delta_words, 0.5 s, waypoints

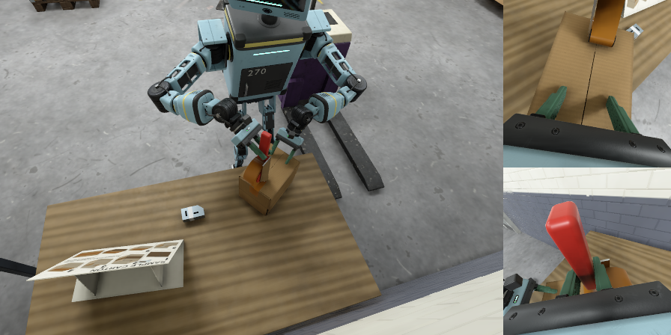R 89 716 513, 71 46 -53, -58 -5 -82, 22. L 178 911 638, -36 80 -49, -80 0 59, 72. Base. Camera 1115, 5 84 53, 100 -5 0

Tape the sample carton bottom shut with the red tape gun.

R right 8 down 4 away 8 tipnear 1 tipleft 1 close 22 L right 1 down 13 near 1 tipaway 1 close 1 B500500500
